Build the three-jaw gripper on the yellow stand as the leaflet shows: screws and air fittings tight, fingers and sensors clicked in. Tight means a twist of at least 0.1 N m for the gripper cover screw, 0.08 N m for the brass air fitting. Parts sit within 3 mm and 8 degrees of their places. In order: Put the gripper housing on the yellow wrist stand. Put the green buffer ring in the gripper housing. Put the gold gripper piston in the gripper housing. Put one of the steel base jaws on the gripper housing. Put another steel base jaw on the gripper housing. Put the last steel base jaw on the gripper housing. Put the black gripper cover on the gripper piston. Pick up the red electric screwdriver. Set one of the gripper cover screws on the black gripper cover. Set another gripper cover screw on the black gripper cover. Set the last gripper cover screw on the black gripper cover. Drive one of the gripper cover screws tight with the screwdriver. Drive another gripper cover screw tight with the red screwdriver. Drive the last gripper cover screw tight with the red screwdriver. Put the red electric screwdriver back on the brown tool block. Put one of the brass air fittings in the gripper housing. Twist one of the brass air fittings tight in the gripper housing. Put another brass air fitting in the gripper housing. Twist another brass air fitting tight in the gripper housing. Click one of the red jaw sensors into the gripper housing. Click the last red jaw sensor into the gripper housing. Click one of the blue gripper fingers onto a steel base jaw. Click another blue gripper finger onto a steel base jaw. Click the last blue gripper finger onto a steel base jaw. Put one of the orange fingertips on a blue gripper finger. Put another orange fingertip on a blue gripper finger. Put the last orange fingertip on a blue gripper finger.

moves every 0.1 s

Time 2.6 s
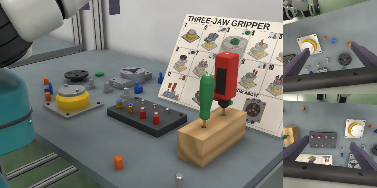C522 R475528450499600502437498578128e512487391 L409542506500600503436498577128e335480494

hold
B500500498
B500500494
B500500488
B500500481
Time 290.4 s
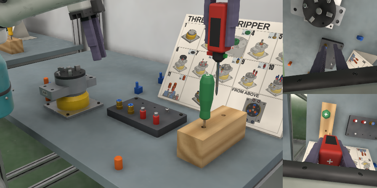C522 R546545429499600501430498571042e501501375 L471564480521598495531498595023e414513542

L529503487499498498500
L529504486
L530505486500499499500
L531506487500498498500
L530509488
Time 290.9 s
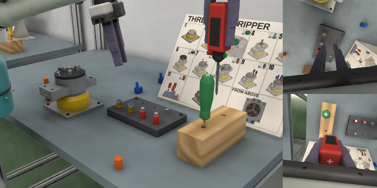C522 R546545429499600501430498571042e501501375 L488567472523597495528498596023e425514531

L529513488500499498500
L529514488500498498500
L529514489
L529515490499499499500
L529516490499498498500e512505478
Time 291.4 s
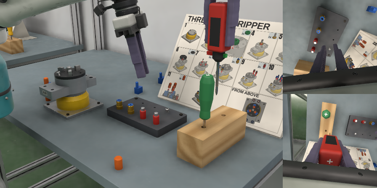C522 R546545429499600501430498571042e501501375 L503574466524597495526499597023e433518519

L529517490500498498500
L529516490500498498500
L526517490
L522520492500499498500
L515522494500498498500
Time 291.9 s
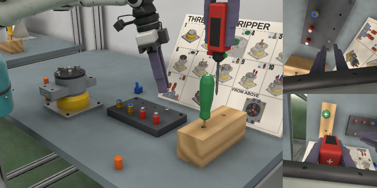C522 R546545429499600501430498571042e501501374 L518584460526597496523498597023e439522504

L508522496
L504519498
L501516500500499499500
L500512500
L500508500
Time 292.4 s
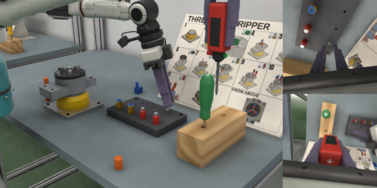C522 R546545429499600501430498571042e501501374 L520594459527596496521498598023e439527501

L500505500
hold
hold
hold
L500501501
L499503502
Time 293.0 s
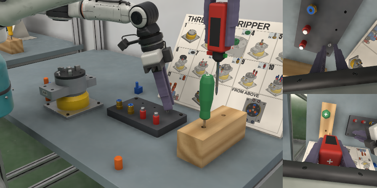C522 R546545429499600501430498571042e501501374 L520596459527596496521498598023e439528501

L498506501
L498506500
L499506500
L499505500
L499503500
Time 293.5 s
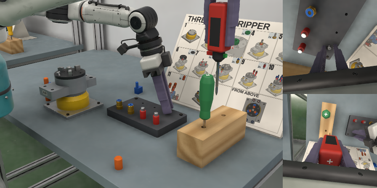C522 R546545429499600501430498571042e501501374 L519599459527596496521498598023e439530502

hold
hold
L500500500500500500477
hold
hold
hold
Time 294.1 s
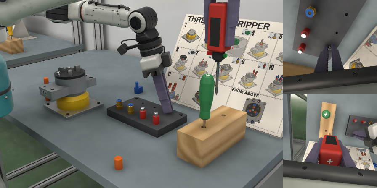C522 R546545429499600501430498571042e501501374 L519599459527596496521498598010e439530502

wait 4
L500499500
L500498500
L500496500
L500494499
L500493499
L499493499e500493502
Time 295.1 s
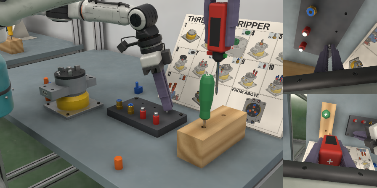C522 R546545429499600501430498571042e501501374 L519597459527596496521498598010e439529502

L499494500
L500493501
L500490500
L500485500
L500480500
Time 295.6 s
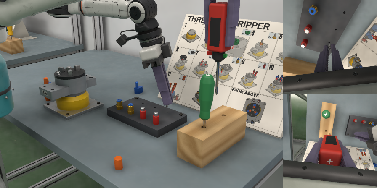C522 R546545429499600501430498571042e501501374 L519591459527596496521498598010e439525502

L499475500500501500500
L495472502
L490471505
L482475507
Re500501500 L476479508500501500500e490487526
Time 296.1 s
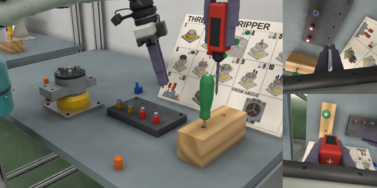C522 R546545429499600501430498571042e501501374 L515577461528596496521498598010e438519509

L472484509
L470488510500501501500
L470491510
L470492510
L469493510500501501500
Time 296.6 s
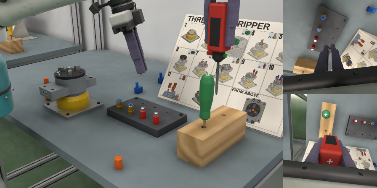C522 R546545429499600501430498571042e501501375 L500570467528596496523498597010e430515524

L469493509
L470492509
L470491510500501501500
L469492511e482495520
L469494512e481495520
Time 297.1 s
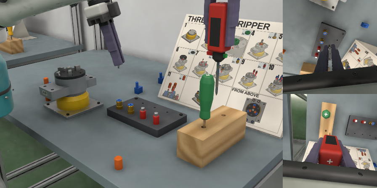C522 R546545429499600501430498571042e501501375 L483566472528596495524498597010e422514536

L468495511500501501500
L467496510
L467498510
L468500511500501501500
L468501511
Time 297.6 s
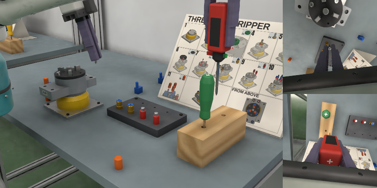C522 R546545429499600501430498571042e501501374 L466564479528596495526498597010e410514546

L469502511
L473505509500501501500
L478509507
L487513505
L495515503
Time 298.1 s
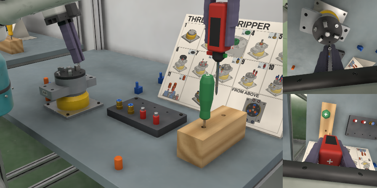C522 R546545429499600501430498571042e501501374 L453568484527596494527498596010e400516552

L499512501
L501507500
hold
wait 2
L501500500
hold
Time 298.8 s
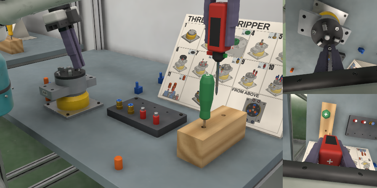C522 R546545429499600501430498571042e501501374 L453571484527596494527498596010e400518552

L501501499
L501502499
hold
L501500500
hold
hold
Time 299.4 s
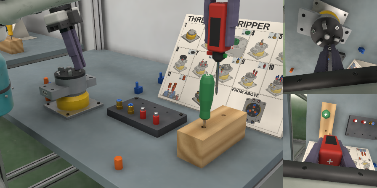C522 R546545429499600501430498571042e501501374 L454572484527596494527498596010e401519552

hold
L500500499
L501501499
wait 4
L500500501
hold
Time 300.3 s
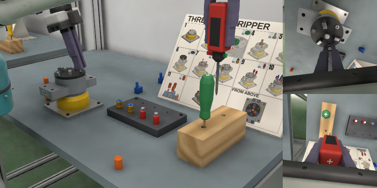C522 R546545429499600501430498571042e501501374 L454572483527596494527498596010e401519552

hold
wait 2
L499501500
L499502500
L500502500
L500502500
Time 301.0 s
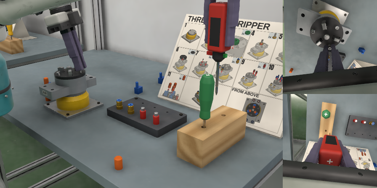C522 R546545429499600501430498571042e501501374 L454573484527596494527498596010e401519552

L500502500
hold
L500501500
L500502500
L500502499
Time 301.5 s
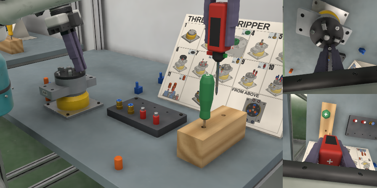C522 R546545429499600501430498571042e501501374 L454574484527596494527498596010e401520552

L500502499
L499502500
L499502500
hold
L500501500
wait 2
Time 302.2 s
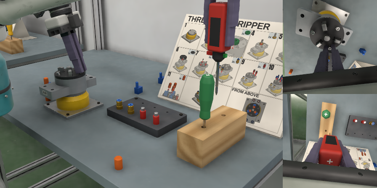C522 R546545429499600501430498571042e501501374 L454575483527596494527498596010e401520552

hold
L500500500500500500514
L500500500500500500506
hold
hold
hold
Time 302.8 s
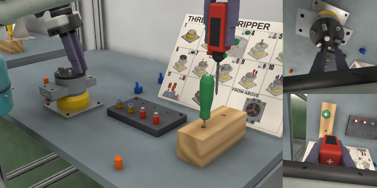C522 R546545429499600501430498571042e501501374 L454575483527596494527498596016e401520552

hold
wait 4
L500499500
L499497500
L499495500
L500493500
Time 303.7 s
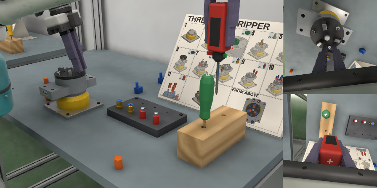C522 R546545429499600501430498571042e501501374 L454573483527596494527498596016e401520552

L500491500e500492501
L500489499
L500489499
L500490500499498500500
R499499501 L499489501498495500500
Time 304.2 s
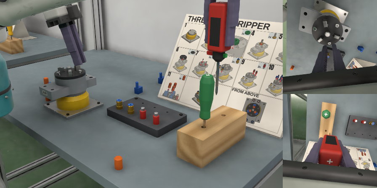C522 R546545429499600501430498571042e501501374 L454568483527596494525499597016e401516552

R497498501 L497483502496492501500
R493497503 L493481508495489502500
R488496506 L487486518495487503500
R483495509e499495499 L482493525494486503514
R479492512e497490498 L480498528493485502500
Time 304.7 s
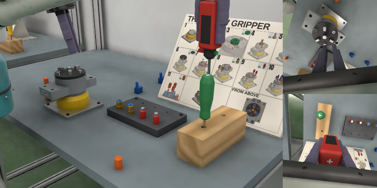C522 R540544433499600501430499571042e501500374 L448561492525596490502510600016e391515556

R475490514e497488500 L479501528494485502500
R470488516e496486501 L480500527494485503500
R468489516e496485502 L480500527494485503500
R467490517e496488504 L480499526494485503500
R468490517e497491507 L479501525494485503500
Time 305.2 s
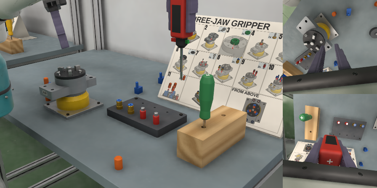C522 R524539442500600501430499571042e499493374 L437561507524596485473521594030e367517561

R470489518e496487509 L480506526494485503500
R469488518e494483510 L482510526494485503500
R467487517e494485510 L483514525494485503500
R466488516e495489511 L483517523494485503500
R466488516e495490512 L484520520494485503500
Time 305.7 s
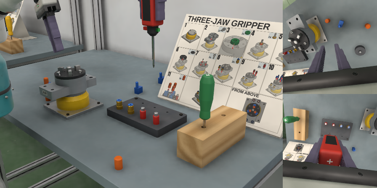C522 R506533452499600501430499571042e496486380 L427568520523595481447529579030e344518559

R466492516e495492513 L485520518495486502500
R468495517e496493514 L488516516496488502500
R468497517e496493515 L490512512497491502500
R467499518e495494517 L494508508498494501500
R467500518e494494518 L496505505499496500500
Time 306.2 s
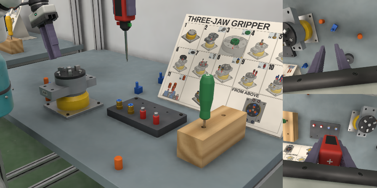C522 R488531461499600501430499571042e494482388 L422576527524595478433532566030e333518555

R467501517e493494517
R467501517
R467500518
R467499519
R467501519
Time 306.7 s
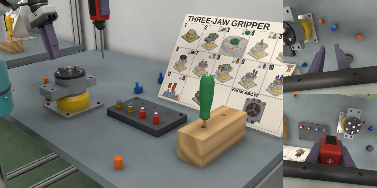C522 R471532472499600501430499571042e489479399 L421576527525595479432532566030e332518554

R467503519
R466503520e486494524
R467504518e486494522
R470506515e488497519
R479509510e492501513
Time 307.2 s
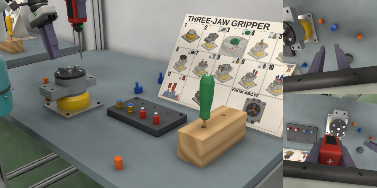C522 R454535481499600501430499571042e483477412 L421576527525595479432532566030e332518554

R489512505e498504507
R496512502e502504503
R499509500e502503501
R500505500
hold
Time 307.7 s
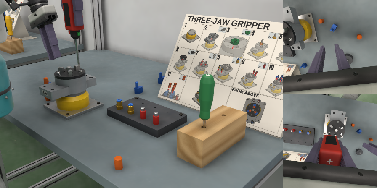C522 R452540482499600501430498571042e483479414 L421576527525595479432532566030e332518554

hold
hold
R501500499
R501502499
R501503500
R500503500
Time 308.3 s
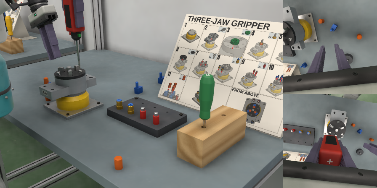C522 R452542482499600501430498571042e483479414 L422576527525595479432532566030e332518554

R500503500
R501502501
hold
hold
hold
R499499499
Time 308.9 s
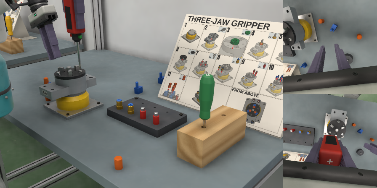C522 R453543482499600501430498571042e483480414 L421576527525595479432532566030e332518554

hold
hold
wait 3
R500500500
hold
R500501501
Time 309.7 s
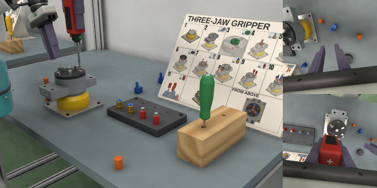C522 R453543482499600501430498571042e483480414 L422576527525595479432532566030e332518554

hold
R499501500
hold
R500500499
R500500499
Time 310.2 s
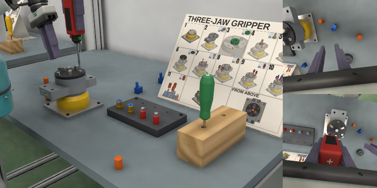C522 R452544482499600501430498571042e483480415 L421576527525595479432532566030e332518554

R500501500
hold
R501501500
R500499500
hold
hold
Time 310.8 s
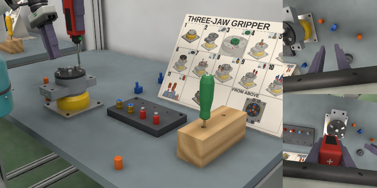C522 R452544482499600501430498571042e484481415 L421576527525595479432532566030e332518554

hold
hold
hold
R500501500
R500503500
R500506500
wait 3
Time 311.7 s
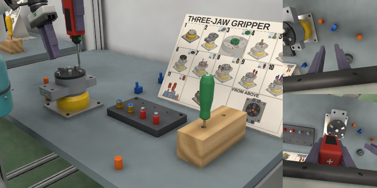C522 R452544482499600501430498571042e484481415 L421576527525595479432532566030e332518554

hold
hold
hold
hold
hold
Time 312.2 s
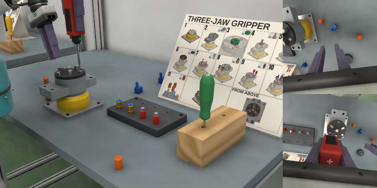C522 R452544482499600501430499571042e484481415 L421576527525595479432532566030e332518554

R500506500
hold
hold
hold
hold
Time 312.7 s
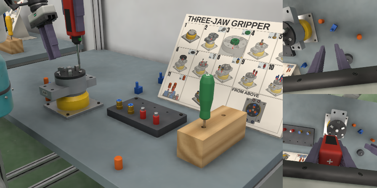C522 R452544482499600501430499571042e484481415 L421576527525595479432532566030e332518554

hold
R500506500
hold
hold
hold
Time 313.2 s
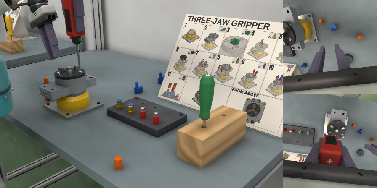C522 R452544482499600501430499571042e484481415 L421576527525595479432532566030e332518554

hold
hold
R501506500
hold
hold
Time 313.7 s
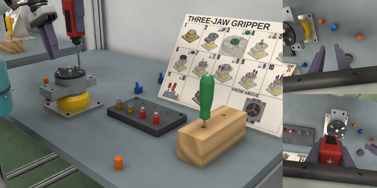C522 R452545482499600501430498571042e484481415 L421576527525595479432532566030e332518554

hold
hold
hold
R500506500
hold
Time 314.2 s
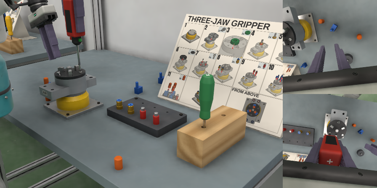C522 R452545482499600501430498571042e484481415 L421576527525595479432532566030e332518554

hold
hold
hold
hold
hold
